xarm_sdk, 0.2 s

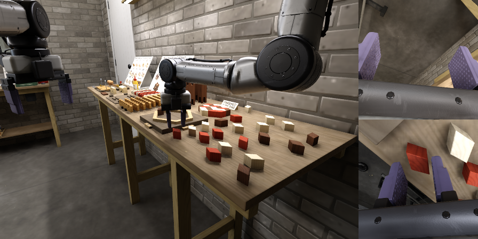R 376 -218 55, 0 0 -100, -76 -65 0, 36. L 516 106 178, 0 0 -100, 0 -100 0, 94. Base. Camera 0 294 274, 55 -78 -31, -82 -57 -3
right.set_servo_cartesian([375.6, -218.2, 55.1, -179.9, -0.2, -49.6])
right.set_gripper_position(321)
left.set_servo_cartesian([516.4, 106.0, 178.0, -180.0, 0.1, 0.0])
left.set_gripper_position(850)
base.move(0.0, 0.0, 0.0)

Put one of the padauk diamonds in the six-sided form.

right.set_servo_cartesian([374.9, -216.9, 55.0, -179.9, -0.1, -49.6])
left.set_servo_cartesian([516.8, 106.0, 178.1, -180.0, 0.0, 0.0])
